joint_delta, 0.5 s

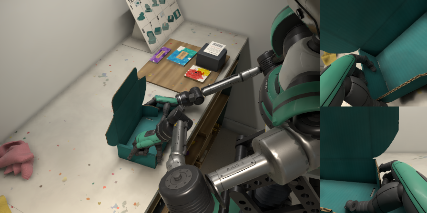R joints 4 36 -36 88 33 8 44, 487 -121 9, 40 70 -59, 90 -16 42, 56, tips 48 2 121, 22 102 125, 7 44 74, -10 40 67, -20 40 58. L joints 70 37 -103 111 24 -79 86, 430 95 51, -1 19 -98, -100 1 1, 47, tips 15 -1 125, 24 -84 123, 11 -42 68, -10 -41 65, -28 -95 107. Torso joints 332. Base. Camera 229 690 906, 18 -69 -70, -96 -28 2

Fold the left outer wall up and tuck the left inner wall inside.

R506492487473493517495503t485495503i501494501r500500500l499500500 L510491489488518491492504t500504498i498499500m500500500l500501500 B500500500
